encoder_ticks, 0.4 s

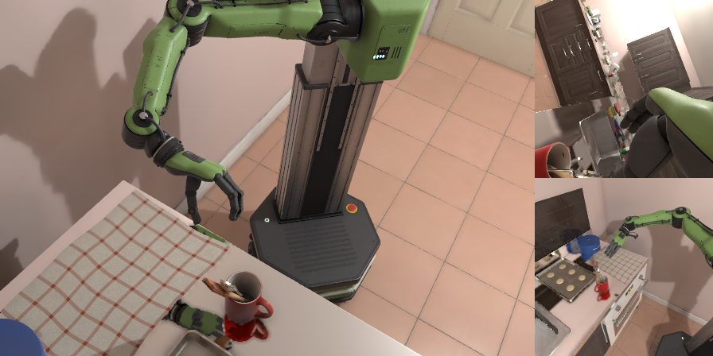R joints -19 101 71 59 49, 515 -499 1160, 66 13 -74, 26 89 38, 66, tips 15 4 125, 21 85 126, 4 86 125, -12 87 122. Torso joints 743. Camera 1118 -610 2000, -61 21 -76, 22 97 9
1833,3192,2854,2724,2602,66,15,4,125,21,85,126,4,86,125,-12,87,122,743

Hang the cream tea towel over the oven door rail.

1687,3204,2795,2740,2676,62,15,6,125,21,84,126,4,84,126,-13,85,122,748
